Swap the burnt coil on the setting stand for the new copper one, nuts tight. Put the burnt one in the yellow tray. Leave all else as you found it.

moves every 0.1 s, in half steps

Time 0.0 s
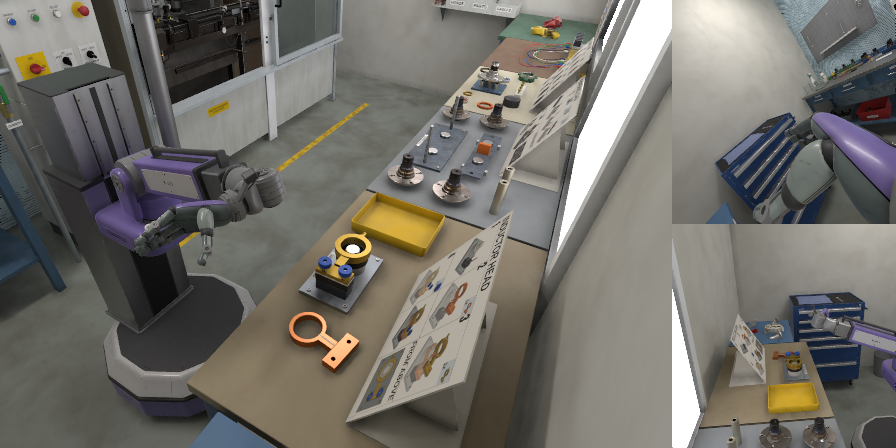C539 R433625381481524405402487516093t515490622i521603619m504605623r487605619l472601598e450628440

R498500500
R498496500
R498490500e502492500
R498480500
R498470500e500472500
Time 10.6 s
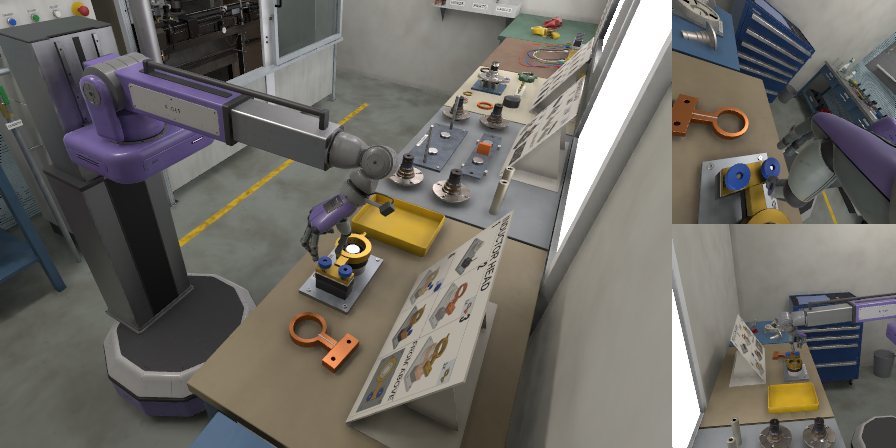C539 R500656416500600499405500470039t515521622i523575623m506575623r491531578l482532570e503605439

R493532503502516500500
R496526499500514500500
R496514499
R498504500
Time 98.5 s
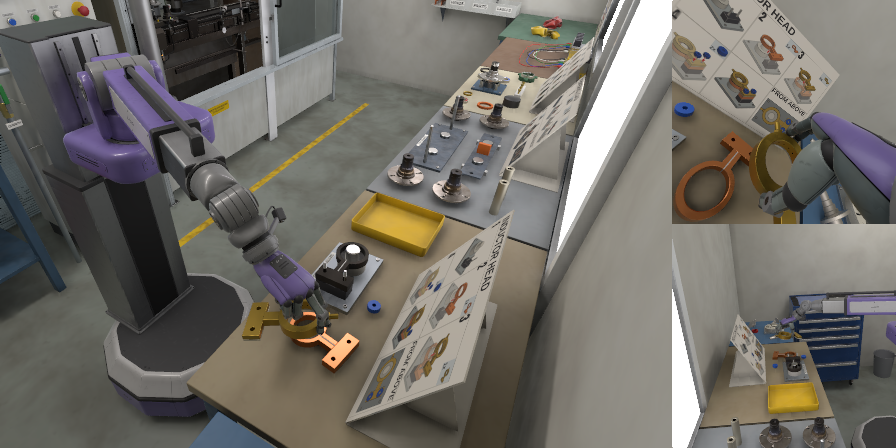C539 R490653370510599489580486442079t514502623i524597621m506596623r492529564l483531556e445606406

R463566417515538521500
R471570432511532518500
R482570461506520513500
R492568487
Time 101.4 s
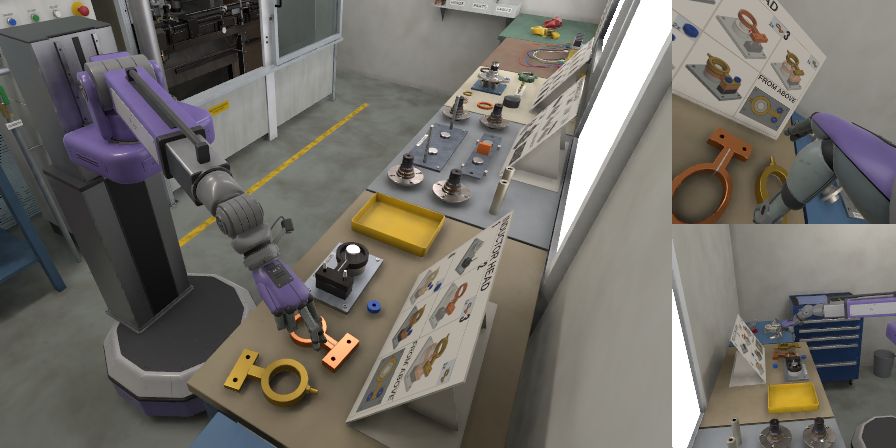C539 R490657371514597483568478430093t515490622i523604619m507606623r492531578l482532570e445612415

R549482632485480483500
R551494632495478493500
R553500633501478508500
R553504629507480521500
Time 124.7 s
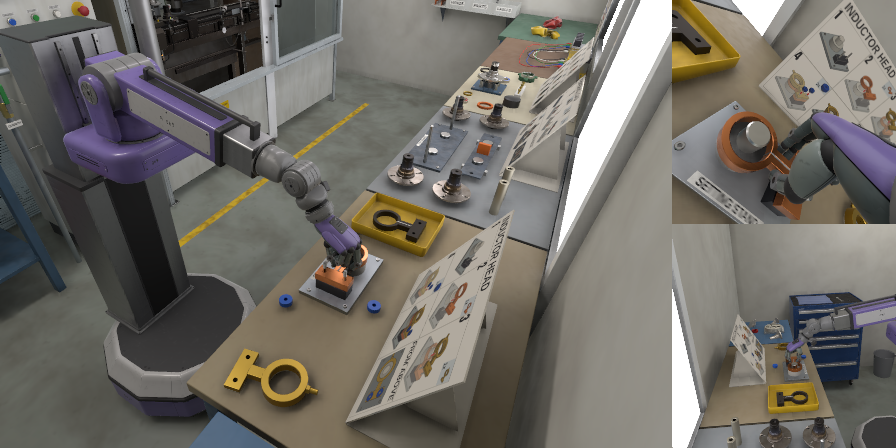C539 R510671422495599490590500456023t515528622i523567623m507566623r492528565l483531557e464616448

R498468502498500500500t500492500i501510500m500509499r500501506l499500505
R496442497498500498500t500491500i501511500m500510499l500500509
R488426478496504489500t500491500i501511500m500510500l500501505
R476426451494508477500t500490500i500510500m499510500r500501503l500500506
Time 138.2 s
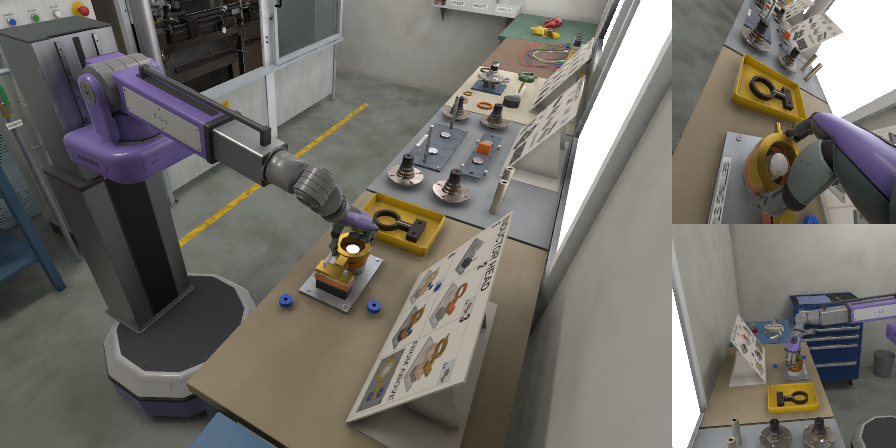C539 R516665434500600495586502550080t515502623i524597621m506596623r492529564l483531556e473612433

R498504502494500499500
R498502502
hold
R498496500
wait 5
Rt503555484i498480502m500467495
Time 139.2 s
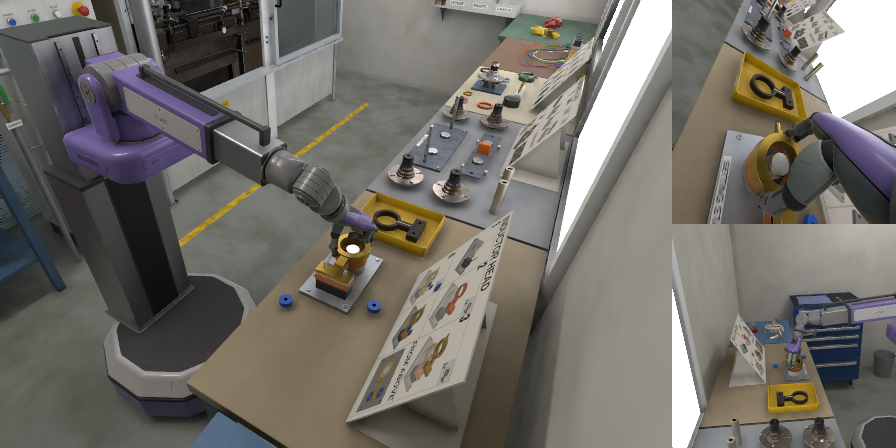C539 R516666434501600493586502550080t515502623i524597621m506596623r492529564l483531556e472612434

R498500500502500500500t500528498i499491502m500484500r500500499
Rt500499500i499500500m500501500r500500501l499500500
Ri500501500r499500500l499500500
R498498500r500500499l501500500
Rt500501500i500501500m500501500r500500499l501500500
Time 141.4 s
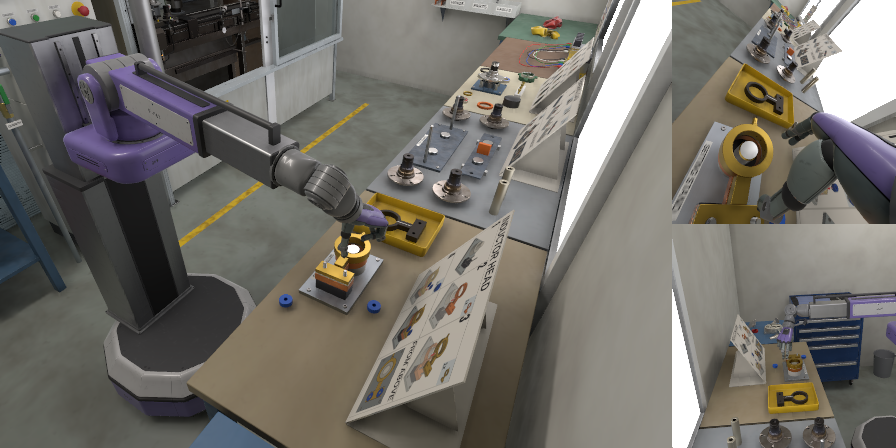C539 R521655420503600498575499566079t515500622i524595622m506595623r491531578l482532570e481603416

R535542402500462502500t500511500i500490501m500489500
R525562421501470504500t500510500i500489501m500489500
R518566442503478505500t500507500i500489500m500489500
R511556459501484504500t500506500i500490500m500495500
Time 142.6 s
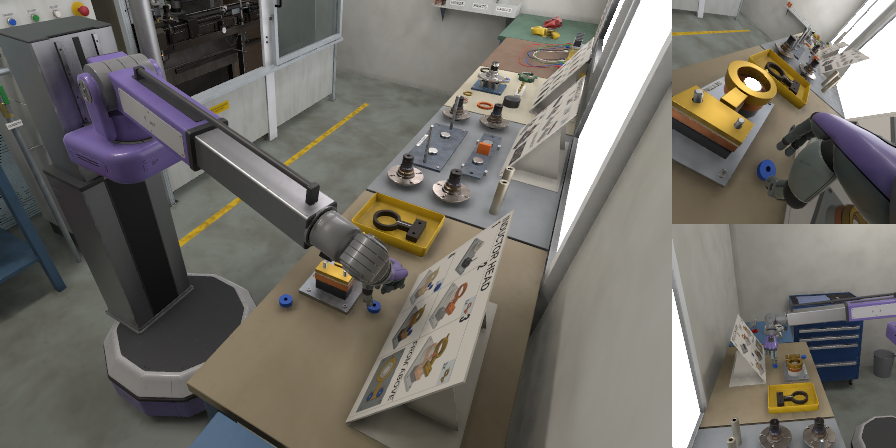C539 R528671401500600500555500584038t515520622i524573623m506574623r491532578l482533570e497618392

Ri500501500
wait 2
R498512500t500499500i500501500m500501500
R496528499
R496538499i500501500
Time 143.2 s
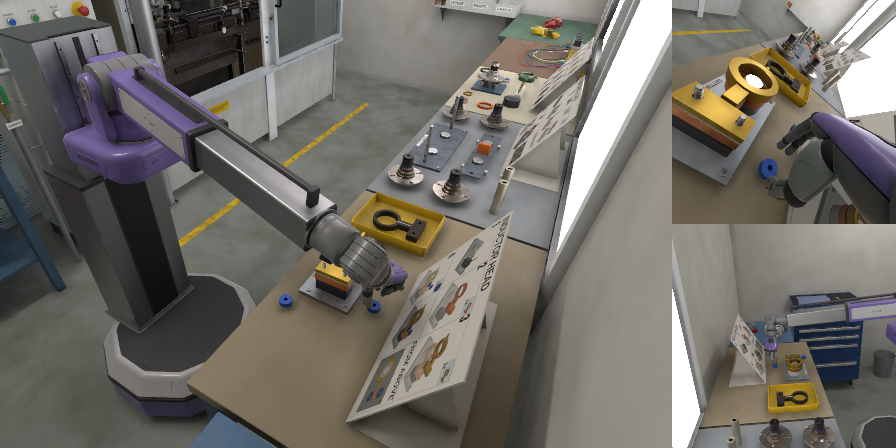C539 R528672401500600500555500584039t515520622i524575623m506575623r492531579l482532570e497620392

R498534500
R498528500498500498500
R498524502
R498514502
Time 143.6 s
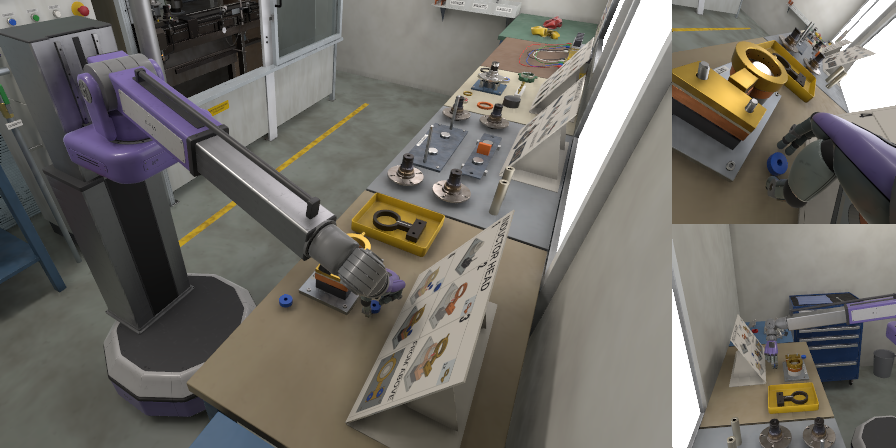C539 R528680401500600500555500584040t515520622i524575623m506576623r492531579l482532570e497626392

hold
R498498500
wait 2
Rt500505500i500497500m500496500
Rt500508500i500493500m500493500
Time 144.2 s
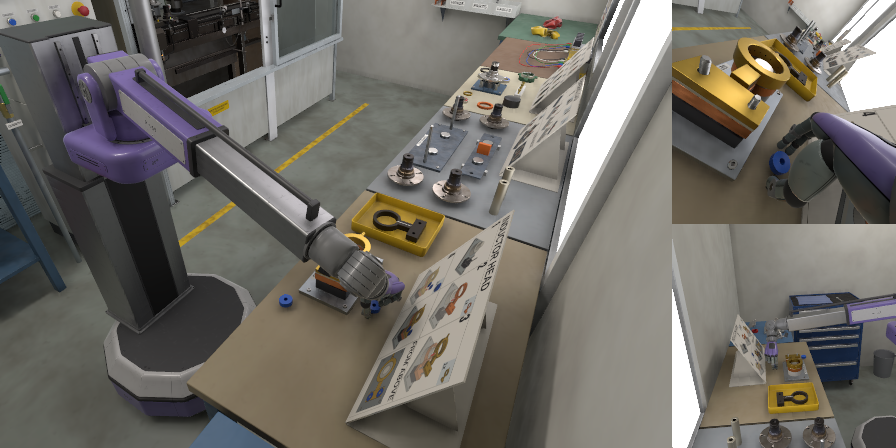C539 R528681401500600500555500584039t515521622i524575623m506575623r492531579l482532570e497626392

Rt500511500i500490500m500490500
Rt500511500i500490500m500489500
Rt500505500i500495500m500495500
Rt501505498i499498500m500498499r500500499
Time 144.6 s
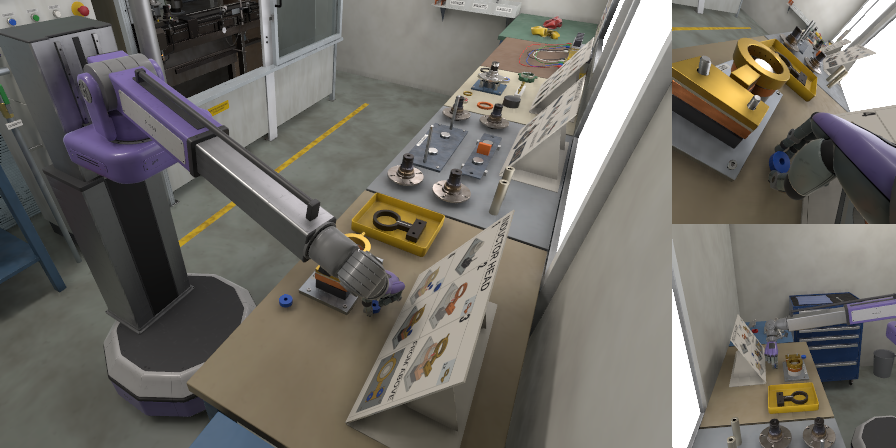C539 R528681401500600500555500584023t515528623i524566623m506566624r492531579l482532570e497626392

Rt501512495i499495499m500496497r500499496l501499497
Rt502519492i498492498m500492496
Ri499491497m500491496r500499496l502499496
Rt502519493i499488497m499489496r500499496l502500496
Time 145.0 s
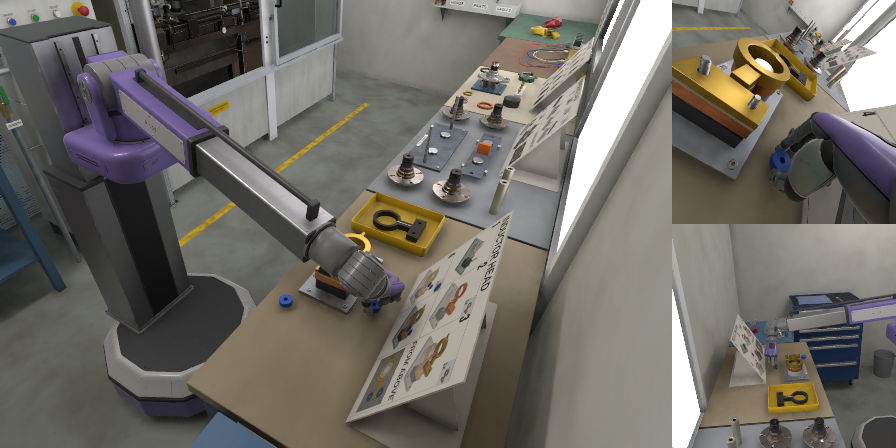C539 R528681401500600500555500584021t515530622i524567623m507566623r492530575l483531567e497626392

Rt502518494r500499496l502500496
Rr500499496l501499496
R498484500m500490497r500499496l500499496
R498460500r500499496l500499496
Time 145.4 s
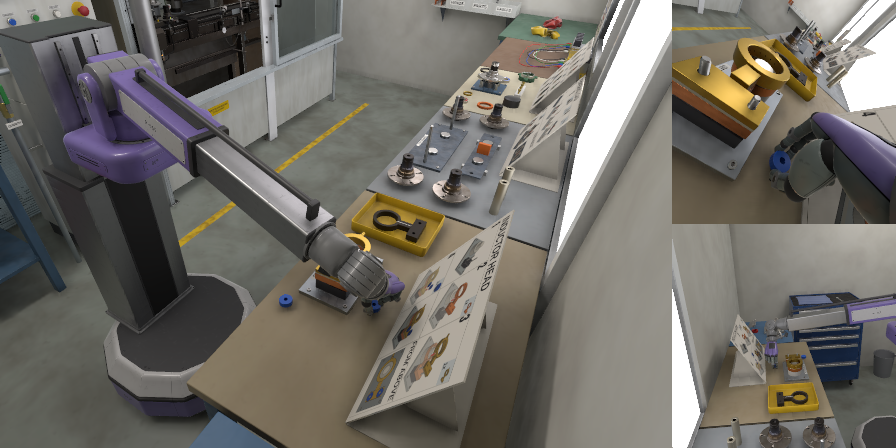C539 R528680400500600500555500584021t515530622i525566623m506565623r492529571l484530561e497626392

R498438502m500491497r500499496
R498424502r500499496l500501498
R495416503500496500500
R491412505500490500500r500500497l500501499
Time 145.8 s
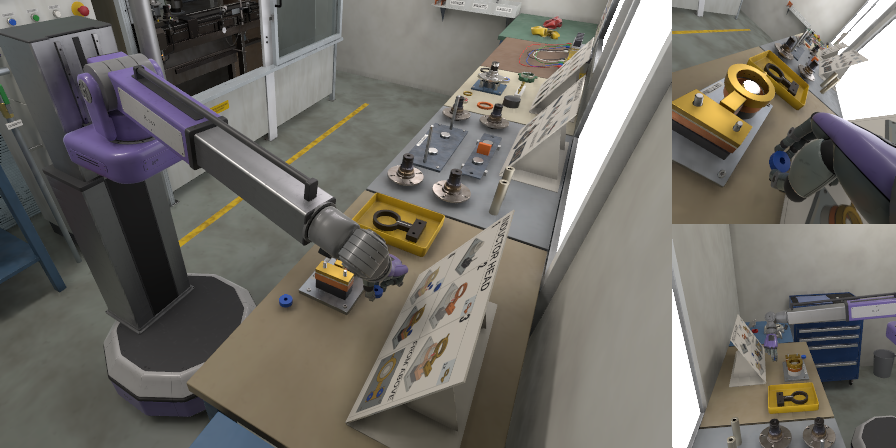C539 R528667401501600499554500584021t515530622i525566623m506566623r492528567l483531558e497614392

R473422514500470500500
R449444528502442502500
R435474538502424502500r500501498
R433496537502422502500
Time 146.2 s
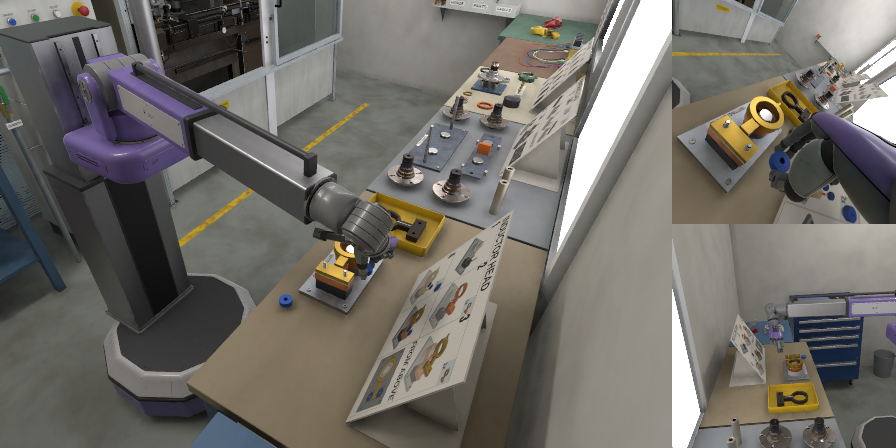C539 R520655405501600499524500597021t515530622i525566623m506565623r492528565l483531557e497604394

R444508531502434502500
R458514523502450502500
R473510514500470502500
R487506506500486500500
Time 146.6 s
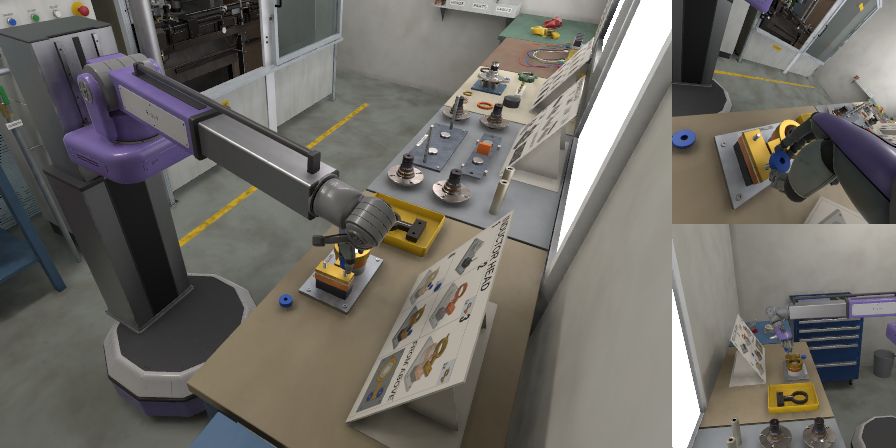C539 R512657410500600500489500599021t515530622i525566623m506565623r492529565l483531557e499606399

hold
hold
hold
hold
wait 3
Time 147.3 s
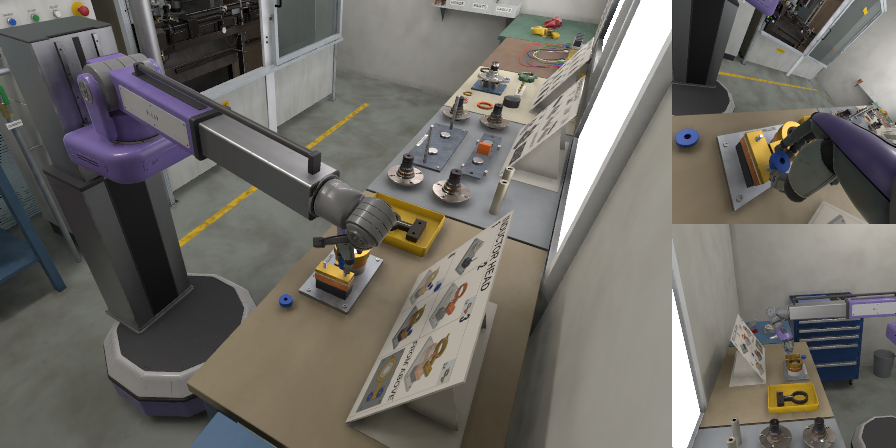C539 R511658410500600500487500599021t515530622i525566623m506565623r492529565l483531557e499606399

R498504500
R498508500
R498510500
R498508500
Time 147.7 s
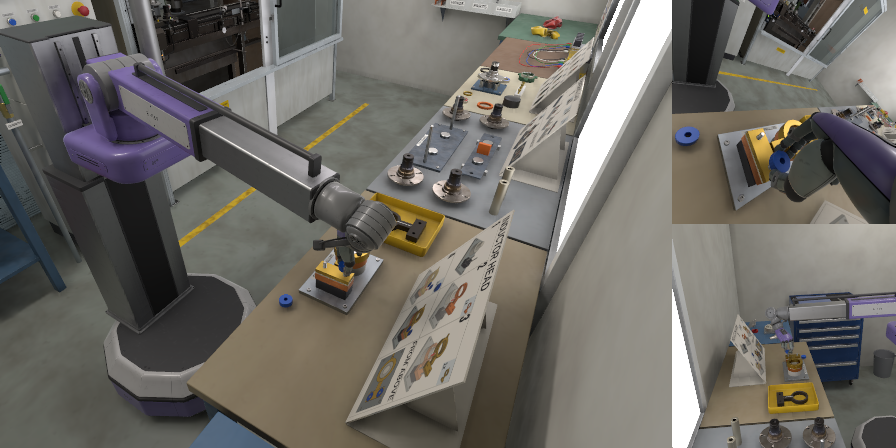C539 R511660410500600500487500599021t515530622i525566623m506565623r492529565l483531557e499608399

R498508500
R498510500
R498510502t503519493i497489497r500500498
R498508502
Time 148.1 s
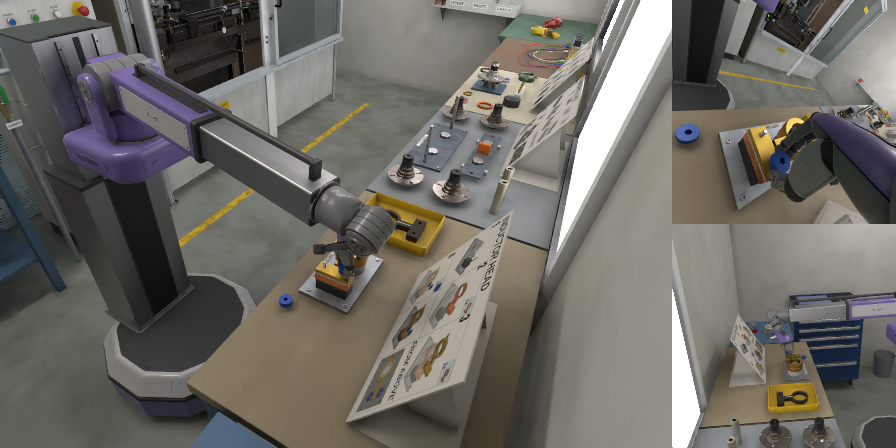C539 R511662410500600500487500599021t515530622i524566623m506565623r492529564l483531557e499610399

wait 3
R498504500
R498506500
R498508500
hold
R498498500
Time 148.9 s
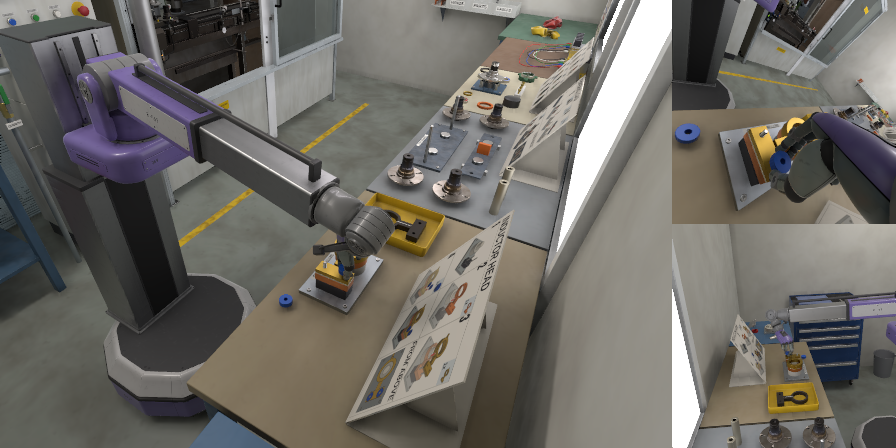C539 R511662410500600500487500599021t515529622i523565623m506565623r492529564l483531557e499610399

hold
hold
R498500500
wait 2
R498500500500504500500
R498500500500526500500
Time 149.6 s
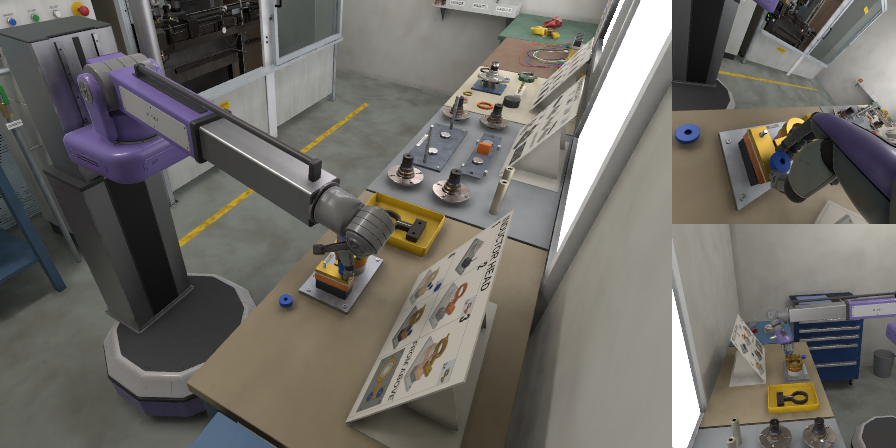C539 R511662410500600500488500599021t515529622i523566623m506565623r492529564l483531557e499610399

R498500500498552500500
R496500499498588500500
R496500497500614498500
R496500497500630498500
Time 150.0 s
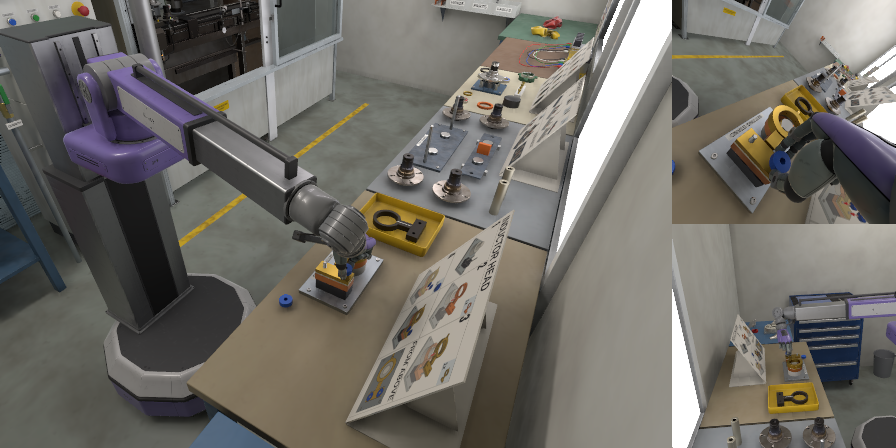C539 R511662410500600499539501592021t515529622i523566623m506565623r492529564l483531557e485610400

R496500499500632498500
R496500499498632498500
R494500499498632498500
R494500501498634498500
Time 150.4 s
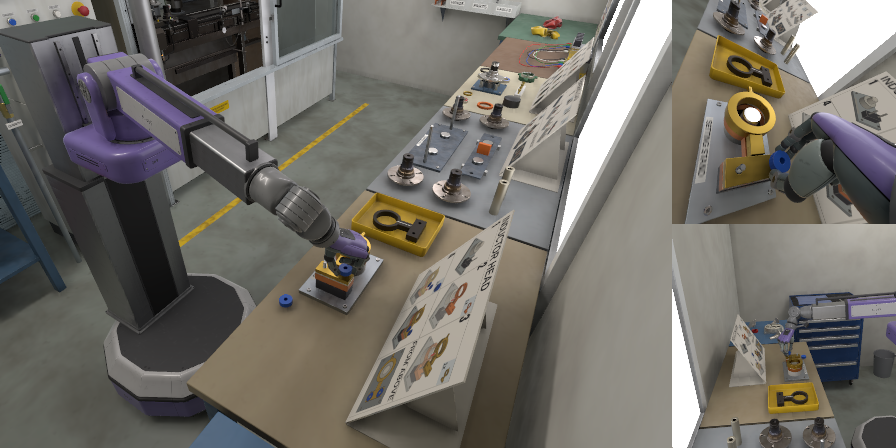C539 R511662410499600500596501528021t515530622i523566623m506565623r492529564l483531557e467609415

R494500501498632498500
R496500501496624497500t502518494m500490496
R498500502496620499500
R498500502498618500500
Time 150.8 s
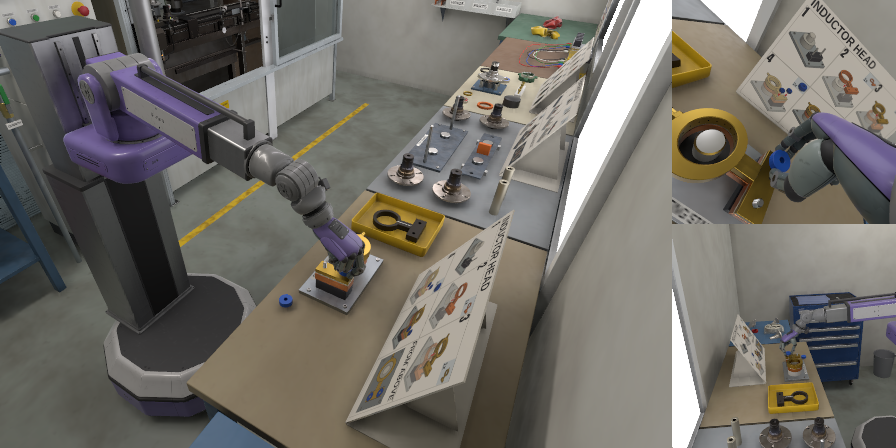C539 R511662410499600501589501454020t516530622i523567623m506565623r492529564l483531557e465609436

R498500502498618500500
R498500502498622500500
R498500502498626502500
R500500500498630502500
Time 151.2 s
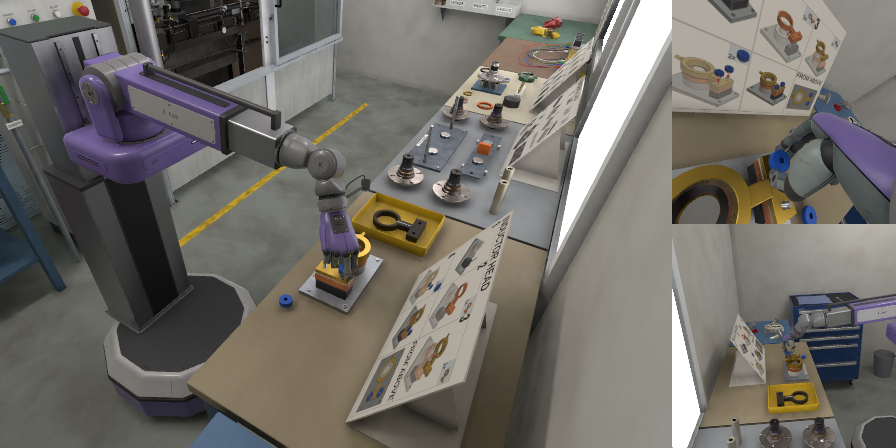C539 R511662411500600501518501402020t516530622i523567623m507565623r492529564l483531557e480609448

R500500500498632502500
R500500500500634502500
R500502500500634502500
R500502500500632500500
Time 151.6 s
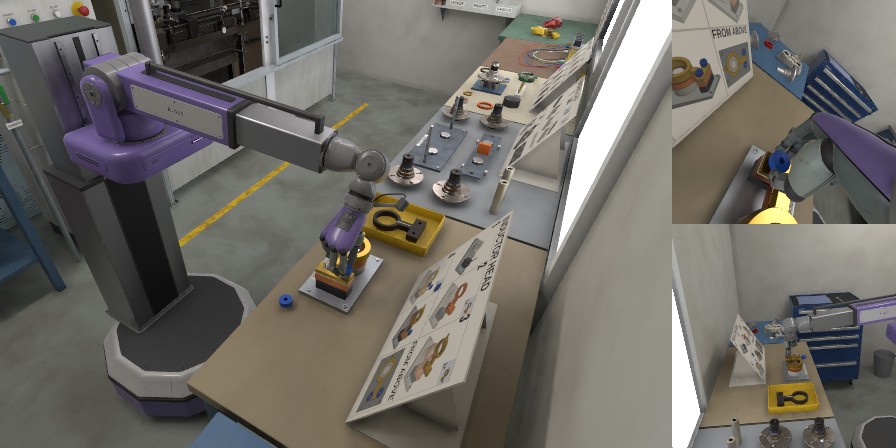C539 R511662411501600500434501425020t515530622i523566623m507565622r492529564l483531557e503610444

R498500500501632496500
R498500500501606496500
R498500498500560498500
hold
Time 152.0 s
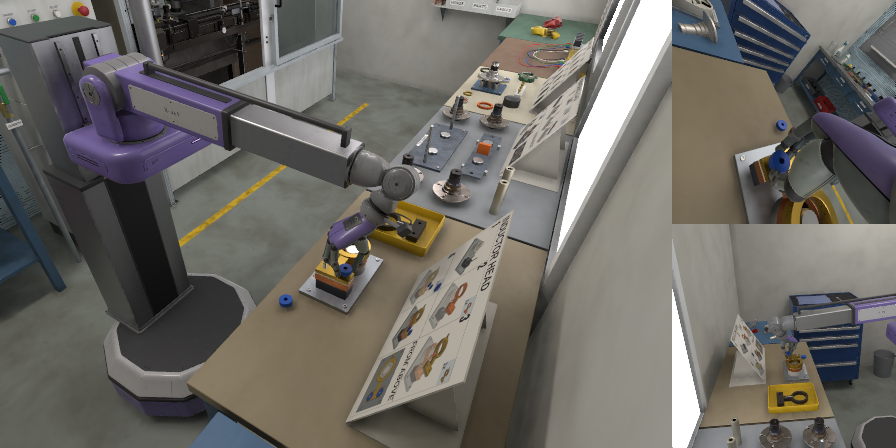C539 R511662411503600498401503484020t515530622i523566623m506565622r492529564l483531557e514609431

R498500500
hold
Rt501514496i499492499m499494498
R498500500500498500500t500505499i500497500m500498500r500500499
R498500500500496500500t500499500i500501500m500501500r500500499
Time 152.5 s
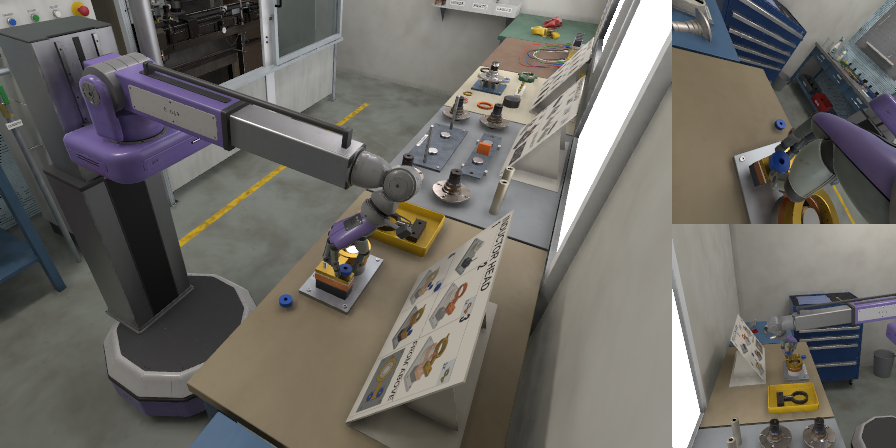C539 R511662411503600498401503485021t514529622i524566623m506565623r492529564l483531557e514609431

R498502500500494500500r499500500
R498502500502492500500i500501500m500501500r499500500
R498500500502482500500t500499500i500501500m500501500r500500499
R498498500502466502500t500497500i500503500m500503500r500500499
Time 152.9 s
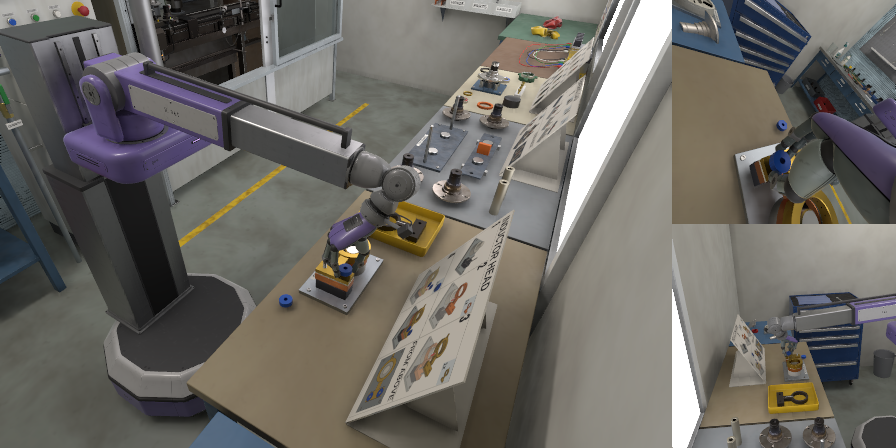C539 R511663411503600499402502478025t515527622i524568623m506567623r492529564l483531557e514610432

R496498497500432502500t500493500i500507500m501507500r500500503l500500504
R496496497500400502500t500494500m500507500r500499505l500500505
R496496499500380502500t501497500i500503500m500504500r499502509l500500506
R498496502497374504500r499502507l500501508
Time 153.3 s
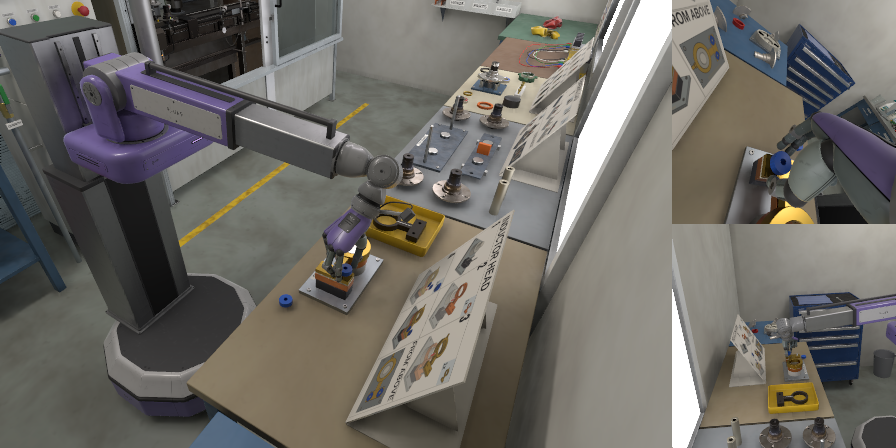C539 R511663410501600501431501427038t515521622i524575623m506574623r492528570l483531561e504610443

R498496500498374502500i500499500r500501504l500501505
R496496499498374500500r500501503l499501504
R496496499498374498500r500501503
R496496501499374496500l500501502
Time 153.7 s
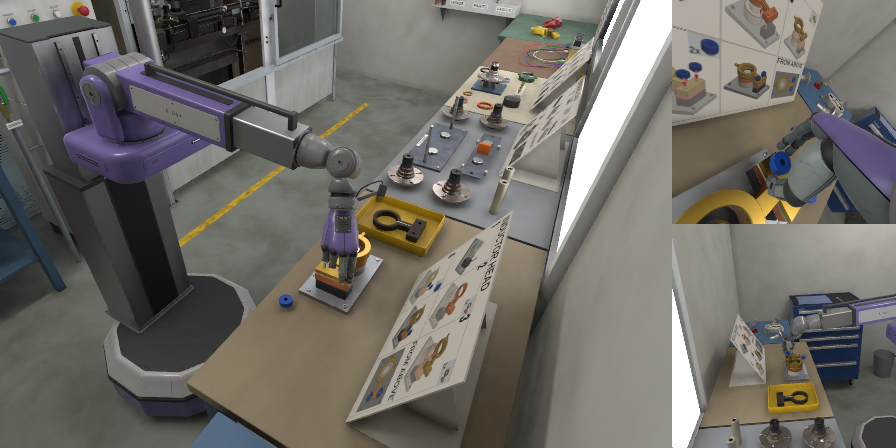C539 R511662410498600501510501401037t515521622i524574623m506574623r492530576l482532567e483610448

R496496501501378496500l500500503
R496496499501380496500
R496496497501382496500
R496496497501384496500
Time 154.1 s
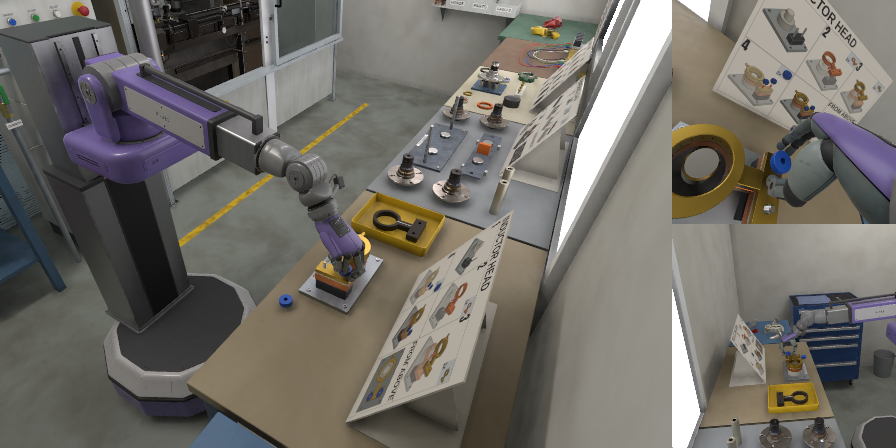C539 R511662411498600500579502439037t515521622i524574623m506574623r492531578l482532570e467609438

R496496497501382496500
R498496498501380496500
R500496498502374498500
R500496498502374498500
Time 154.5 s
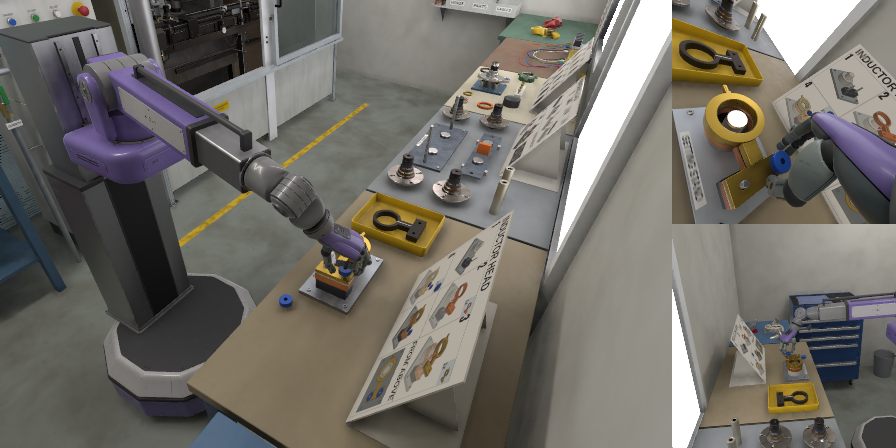C539 R511662410499600498599501516037t515521622i524574623m506574623r492531578l481532570e466609420

R500496498504374499500
R498496498504374501500
R498496498504374501500
R498496500502376502500
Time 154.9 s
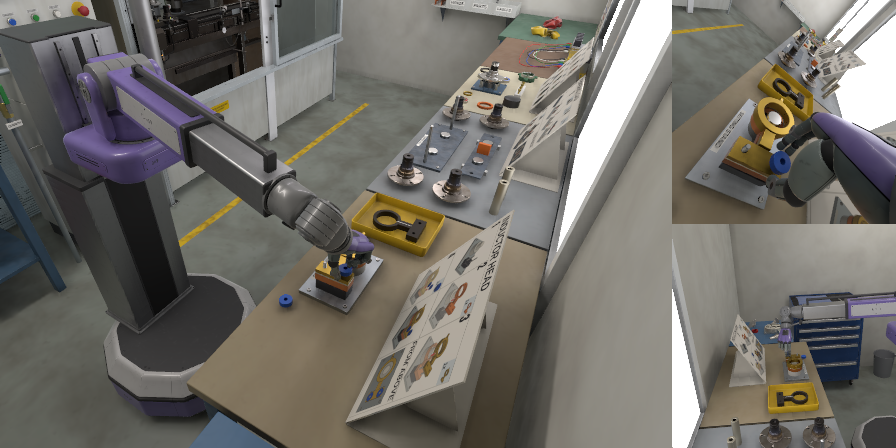C539 R511662410500600498552501585037t515521622i524574623m506574623r492531578l481532570e481609402

R500496500500374500500
R500496502496376499500
R498496502498408500500
R498496502500454500500
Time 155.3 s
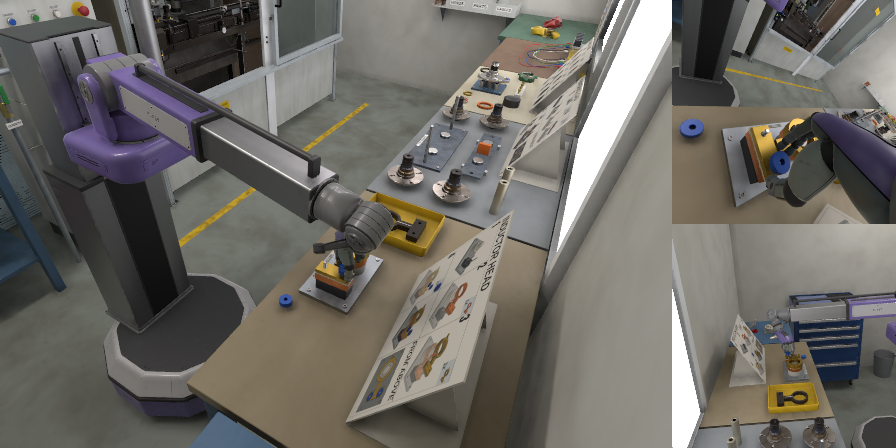C539 R511662410503600498477503597037t515521622i524574623m506574623r492531578l481532570e500609401

hold
hold
R498498500500504502500t500502500i500498500
Rt500505500i500495500m500496500
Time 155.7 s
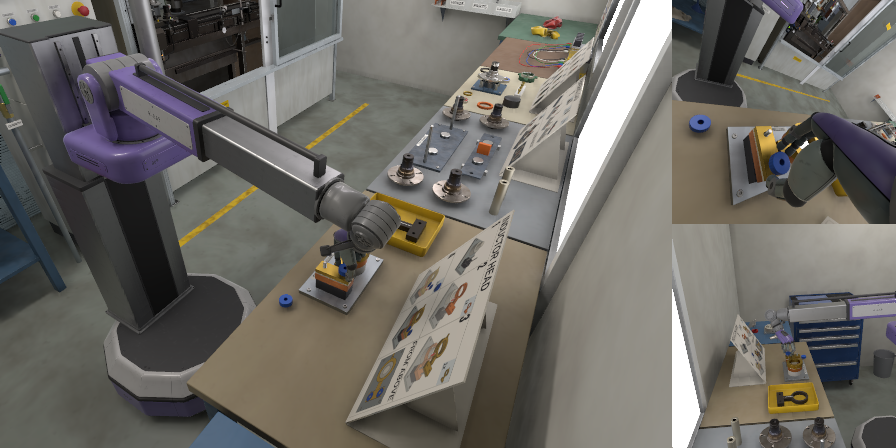C539 R511662410503600498472503596036t515522622i524573623m506574623r492531578l481532570e501609401

R498498500500506500500t500508500i500492500m500493500
R498498500500506500500t500510500i500493500m500490500
R498498500500506500500t500505499i500493499
R498498502500508500500t500501499i500497500m500500499
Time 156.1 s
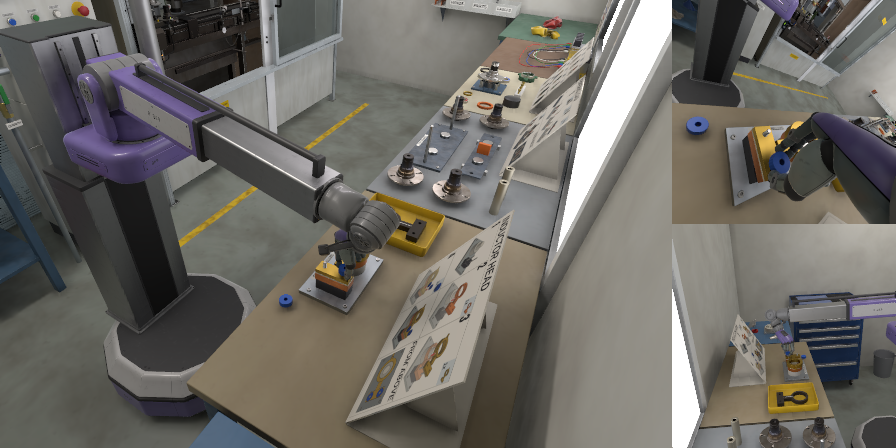C539 R511662410502600498476503597023t515528623i524567623m506567623r492531578l481532570e500609401

R498498500500518500500t501508497i499494499m500498498r500500498l501500499
R498498500502534500500t502516494i498491498m500494497r500499496l502499496
R498498500502568502500t502520493i498489497m499492497r500499496
R498498502502600502500t503518494r500499496l502499496
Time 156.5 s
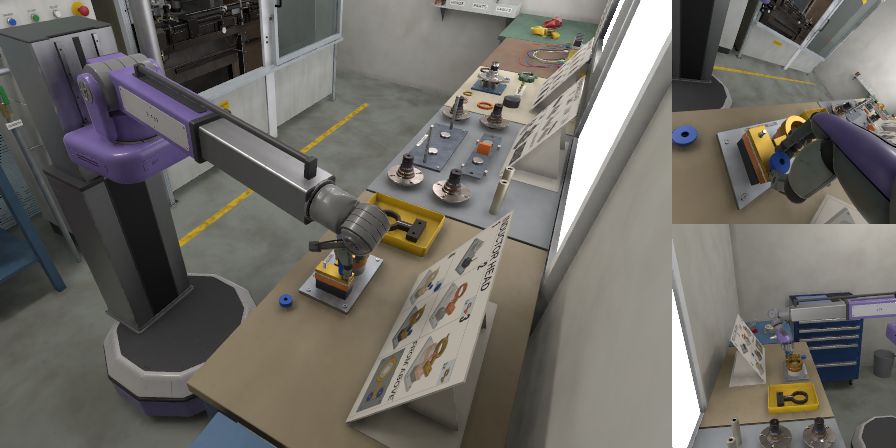C539 R511662410501600498500502600021t514529621i524566623m506566622r492530575l483531567e495609399

R498496502502620500500r500499496l502500496
R498496500502626498500r500499496l501500496
R498496500503626496500m500494498r500499496l501499496
R498496500501626496500r500499496l500499496
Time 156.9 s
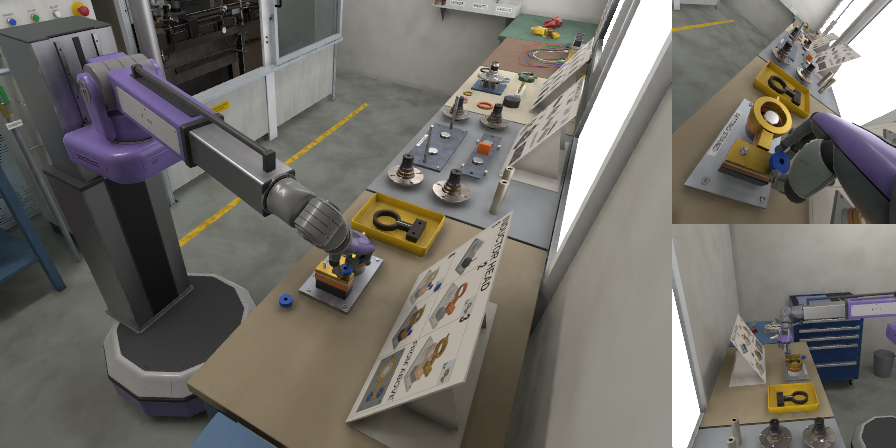C539 R511662410498600499566502575021t515529622i524566623m506565622r492529571l484531562e476609406

R498496502498624498500t503518494r500499496l500500497
R498496502498624498500r500499496
R498496502496624497500
R498496502496624499500i498489498r500500497l500501499
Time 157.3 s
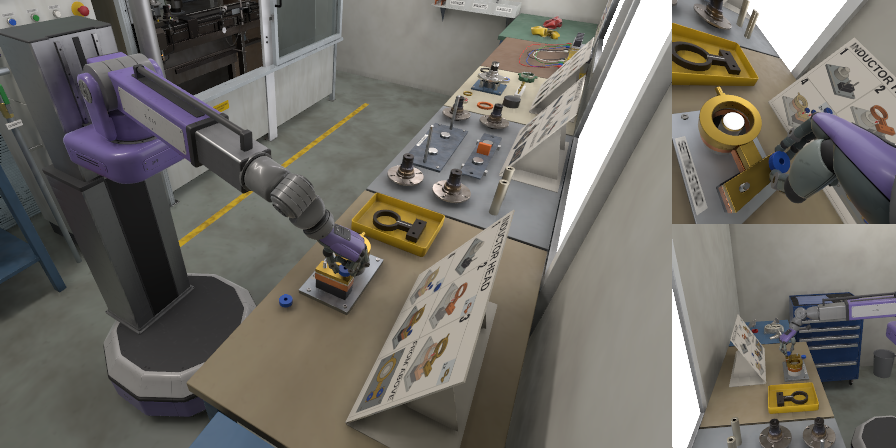C539 R511662410499600501599502490021t514530622i524566623m506565622r492528567l483530558e464609425

R498496502496622499500
R500496502496620497500
R500496500496622499500i498487497r500501498
R500496500496622499500
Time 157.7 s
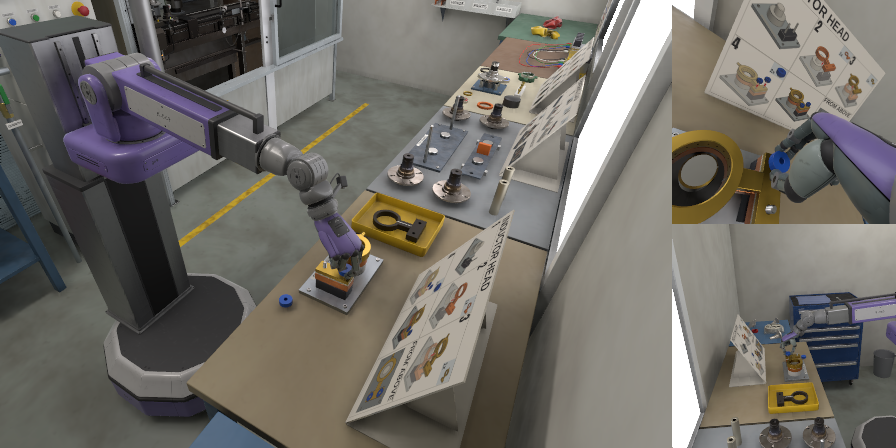C539 R511662410500600502560502420021t514530622i524566623m506566622r492528565l483531557e470609443

R500496500496624501500
R500496498496626501500
R498496498498626502500
R498496498498626502500
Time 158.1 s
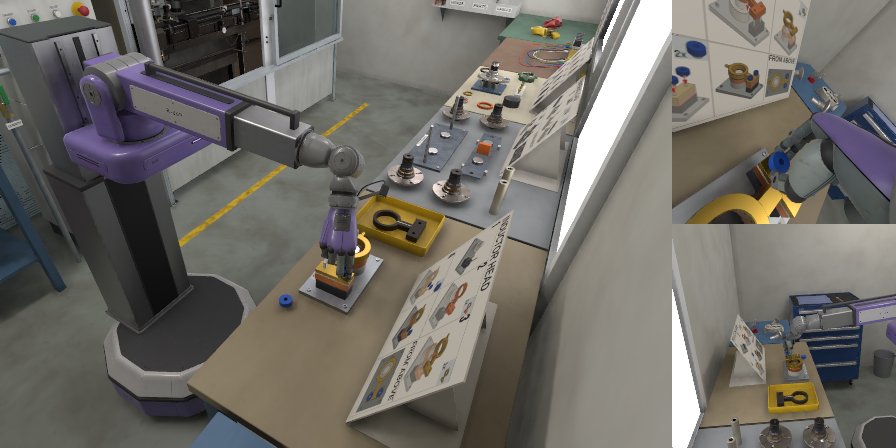C539 R511662410501600501480501402021t514529622i524565623m506565622r492529564l483531557e490609448

R498496498499626504500
R498496498500626502500
R498496500500626498500t505518494r499500498l501500500
R496496499499620496500
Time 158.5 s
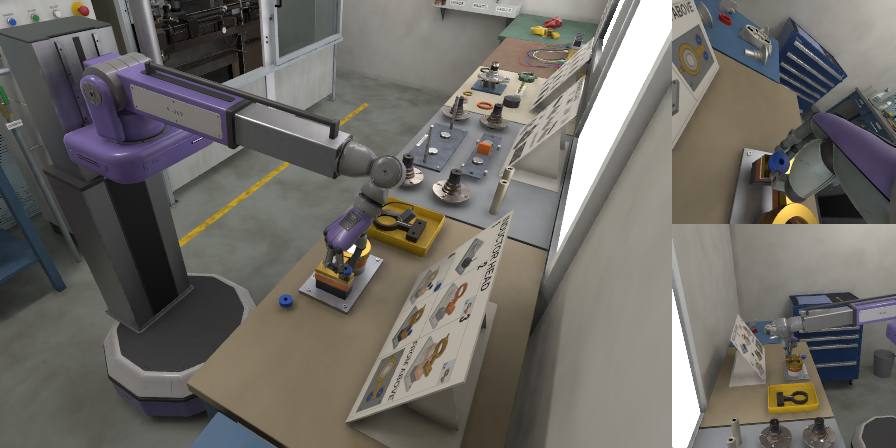C539 R511662410502600499419501442020t514530622i524566623m506565622r492529564l483531557e510609439

R496496499500582498500
R496496497500538500500
hold
hold
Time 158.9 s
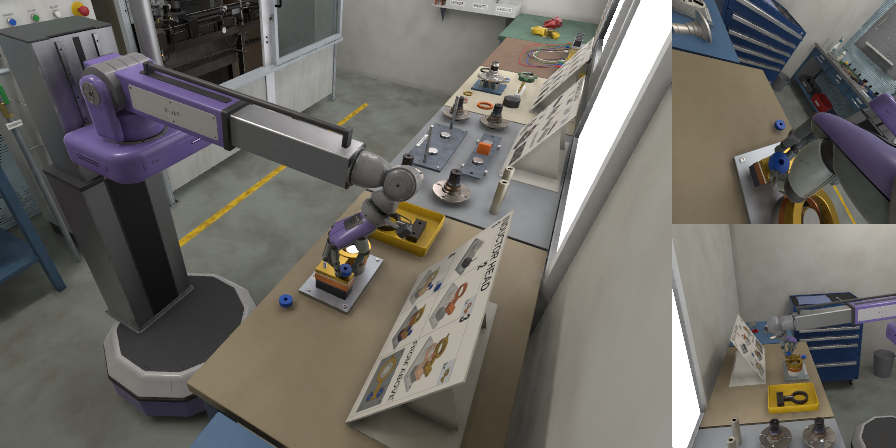C539 R511662410503600497401502485021t515529622i524565623m506565622r492529564l483531556e514609431

hold
R498496500502498500500t503510497i499493499m500497499r500500499
R498496500502496500500t500501500i500499500m500499500r500500499l500500501
R496496499500494500500t500499500i500501500m500501500r499500500l499500500
R496496499500492500500r499500500l501500500
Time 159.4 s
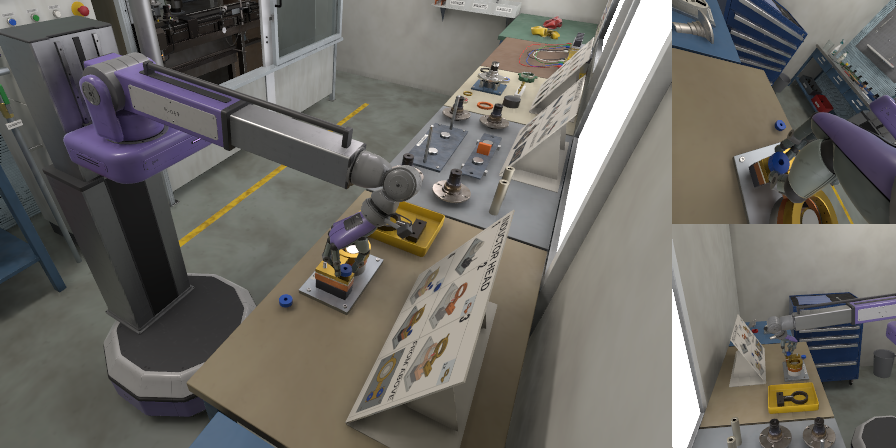C539 R511662410503600498401502483023t514527622i524566623m505565622r492529564l482531556e514609431

R498498500500482500500t500500499i500501500m500501500r500500499l501500500
R498498500502466502500t500500499i500501500m500502500r501500500
R498498500502432502500t500496500i500505500m500505500
R498498500501400504500t501493500i500509499m500509500r500500503l500501504
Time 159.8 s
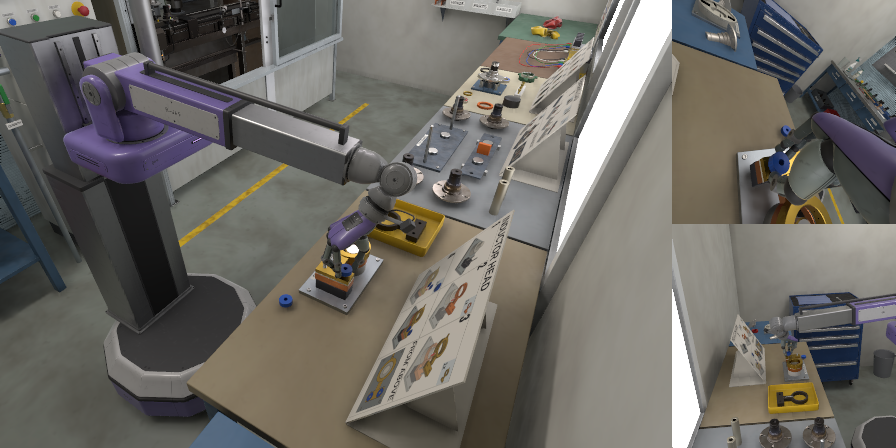C539 R511662410502600500408502460027t514526622i524569624m505568622r492529564l483531556e512609436

R496496499499380504500t501495500i500505499r499501509l500500506
R498496502498374502500m501503501l500500510
R498496502498374500500m501499501l500500505
R498498502498374500500r500501503l500501507
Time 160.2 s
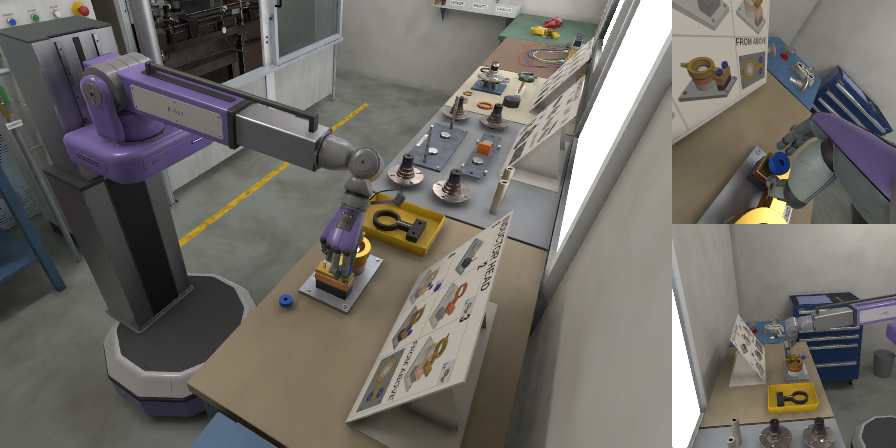C539 R511662410499600501468501405038t515521622i524574623m506575623r491530573l483531565e494609448

R496498499498374500500r500501503l500501506
R496498499500376498500r500501503l500500504
R496496499500378498500r500501502l500501502
R496496499501378496500l500501502
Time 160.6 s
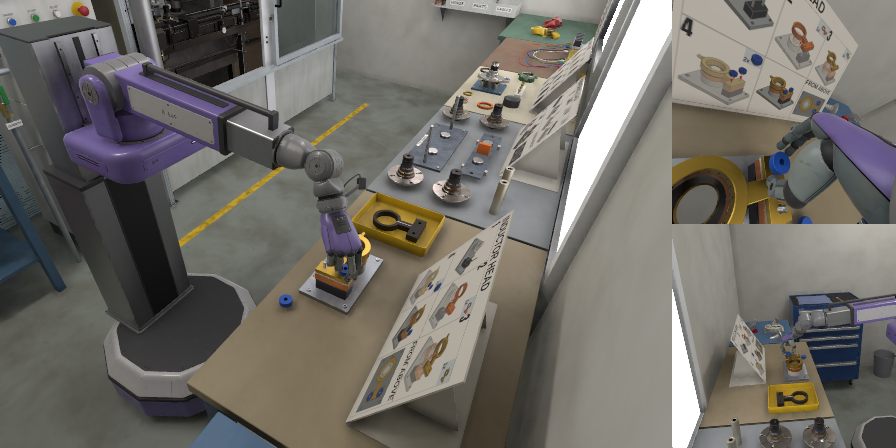C539 R511662410498600500549502413037t515521622i524574623m506574623r492531578l482532569e474609445

R496498499501382496500t500501500
R496498497501384496500
R496498497503382496500
R498496498502380498500
